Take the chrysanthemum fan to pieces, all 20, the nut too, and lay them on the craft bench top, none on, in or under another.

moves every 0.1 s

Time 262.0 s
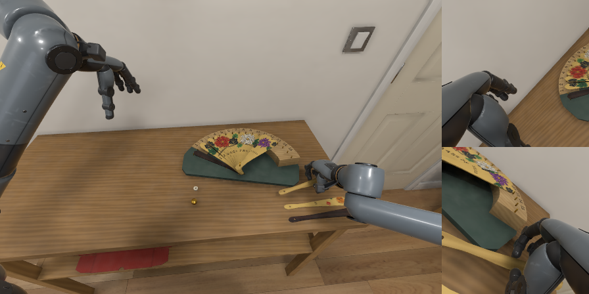C545 R578642346503600505498495600006t517530607i525561608m506544567r487541560e626558250 L437567355500600499486499401096t517513622i529394623m506393625r482393621e390579281 E508545

R512508492495515501500
R509508494497512501500e499500502
R506509496498509501500
R504510498498505500500
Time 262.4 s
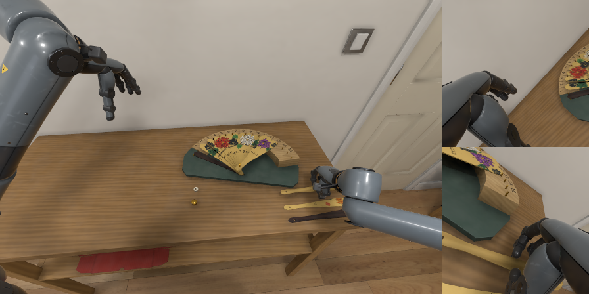C545 R582647343502600500515500599006t517530607i525561608m506544567r487541560e626560250 L437568355500600499486499401096t517513622i529394623m506393625r482393621e390580281 E508545

R502511498
R501509499
R500509500
R499509500
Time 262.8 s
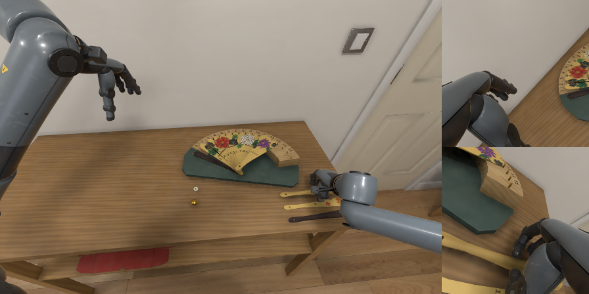C545 R582651343502600499515500599006t517530607i525561608m506544567r487541560e626562251 L437568355500600499486499401096t517513622i529394623m506393625r482393621e390580281 E508545

R499507500
R500505500
R500503500
hold
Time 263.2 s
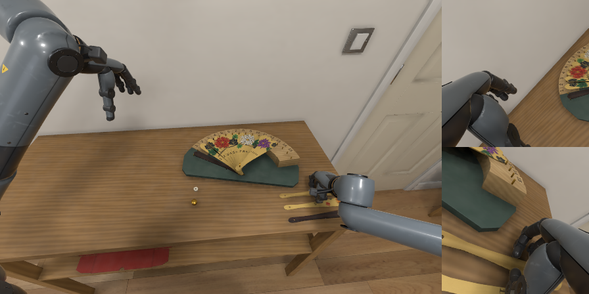C545 R582653343502600499515500599006t517530607i525561608m506544567r487541560e625564251 L437568355500600499486499401096t517513622i529394623m506393625r482393621e390580281 E508545

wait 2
Rt501502500i500499500
Rt500499500i500499500
Ri500501500
Rt500498500i500502500
Rt500497500i500503500
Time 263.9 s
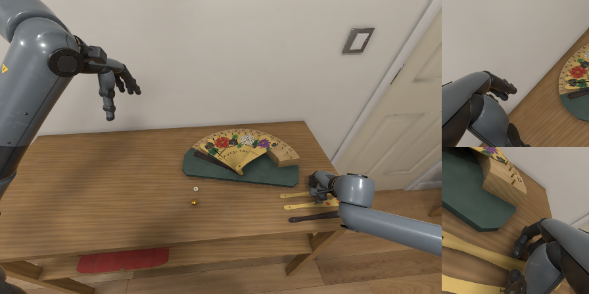C545 R582653343502600499515500599008t517529607i525562609m506544567r487541560e625564251 L437568355500600499486499401096t517513622i529394623m506393625r482393621e390580281 E508545

Rt500498500i500504500m500500503r500499502
Rm500500505r500499505
Rm500500506r500499505
Rr500500504
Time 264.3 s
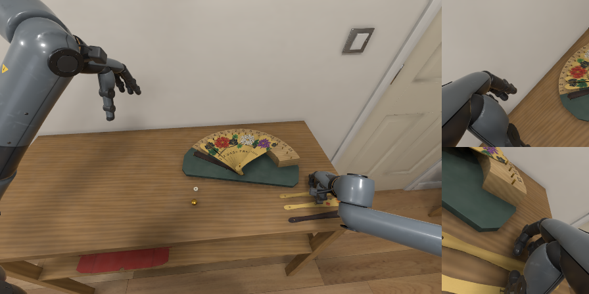C545 R582653343502600499515500599011t517527607i526565609m506544572r487540564e625564251 L437568355500600499486499401096t517513622i529394623m506393625r482393621e390580281 E508545

Rm500500503
Rr500500502
hold
hold
R500498500
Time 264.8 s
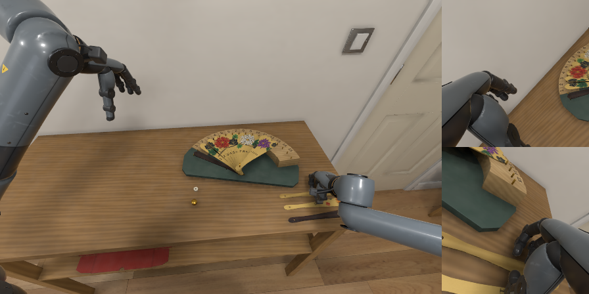C545 R582653343502600499515500599011t517527607i526565609m506544575r487540567e625564251 L437568355500600499486499401096t517513622i529394623m506393625r482393621e390580281 E508545

R500496500
R500492500
R499489501
R495484504500498500500
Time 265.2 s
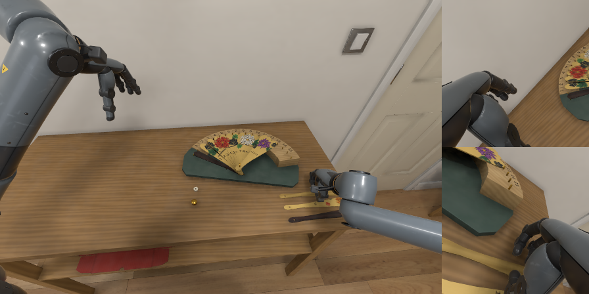C545 R582649344502600499515500599011t517527607i526565609m506544575r487540567e626562251 L437568355500600499486499401096t517513622i529394623m506393625r482393621e390580281 E508545

R489481507500496500500
R482479512500494500500
R475479516500492500500
R470478519500490500500
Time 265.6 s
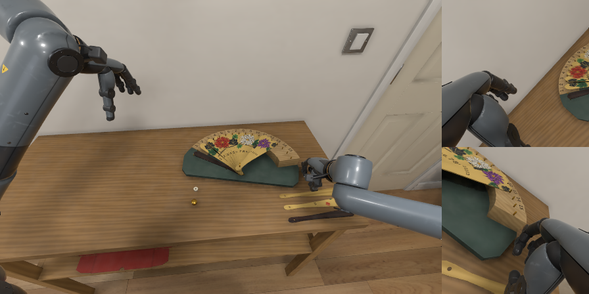C545 R573640349502600500504500600011t517527607i526565609m506544575r487540567e625560255 L437568355500600499486499401096t517513622i529394623m506393625r482393621e390580281 E508545

R468478520500489500500
R467479521500489500500e490495525
R466482522500489500500
R466488522500488500500
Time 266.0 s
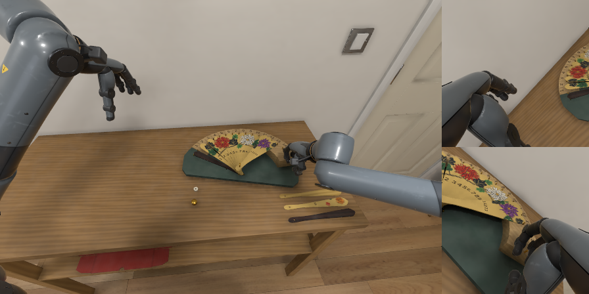C545 R558632358502600500487500599011t517527607i526565609m506544575r487540567e620559265 L437568355500600499486499401096t517513622i529394623m506393625r482393621e390580281 E508545

R465495522500488500500
R465500523500488500500
R464503524500488501500
R464504523501488501500e476504528
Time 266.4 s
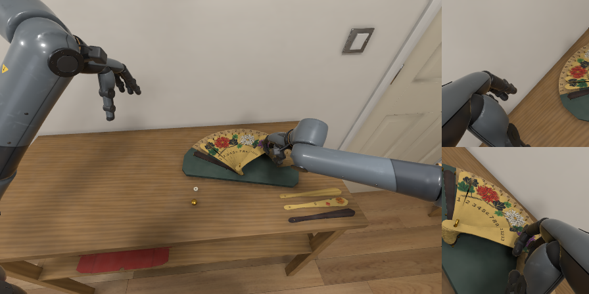C545 R542632368502600500469501595011t517527607i526565609m506544575r487540567e611561278 L437568355500600499486499401096t517513622i529394623m506393625r482393621e390580281 E508545

R466505522501488500500
R473506518501490500500
R479507513500493500500
R488509507500496500500
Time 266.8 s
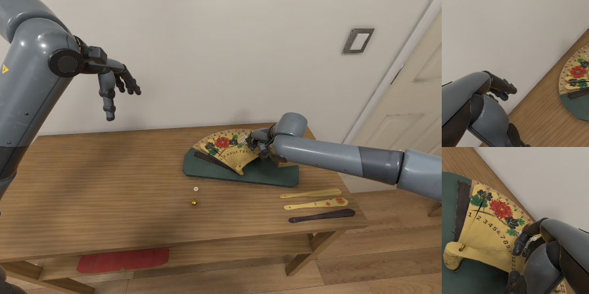C545 R531635375502600500456501590011t517527607i526565609m506544575r487540567e602563287 L437568355500600499486499401096t517513622i529394623m506393625r482393621e390580281 E508545

R495509502
R499507500
R501504500
R501502500
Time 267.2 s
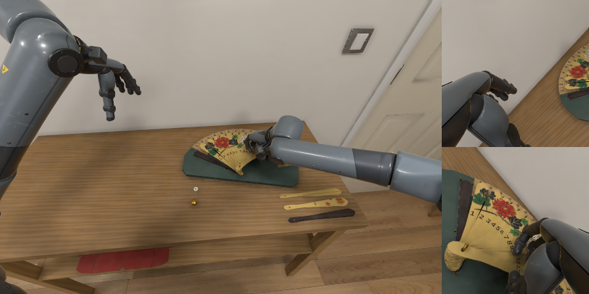C545 R530638375502600500456501590011t517527607i526565609m506544575r487540567e600565288 L437568355500600499486499401096t517513622i529394623m506393625r482393621e390580281 E508545

R500501500
hold
hold
R500500500501500501500t501502500i500498500
R500502500502500502500r500500499
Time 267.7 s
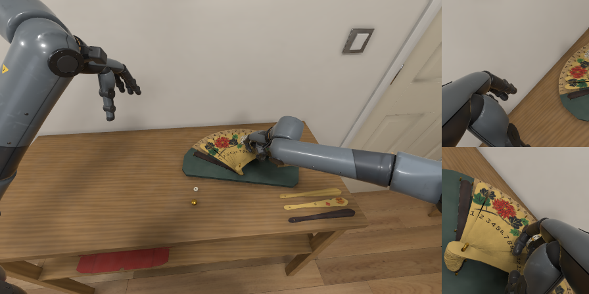C545 R530638375502600501456500590011t517527607i526565609m506544575r487540567e600565288 L437568355500600499486499401096t517513622i529394623m506393625r482393621e390580281 E508545

R500503500503500502500r500501500
R500504499504500503500i500499500
R500504499t500502499i500498499m500500497r500500498
R500504499502499501500t500499500i500499500m500501500r500499500
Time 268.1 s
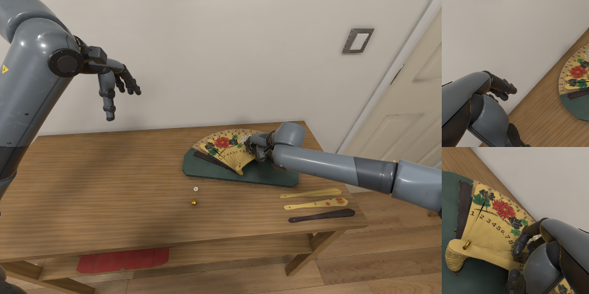C545 R530640375498600505456494590008t518529607i525563608m506544574r487541566e601568286 L437568355500600499486499401096t517513622i529394623m506393625r482393621e390580281 E508545

R500504500t500500501i500501501m500500501
R500504500500500501500i500501501r500500501
R500502500
R500502500
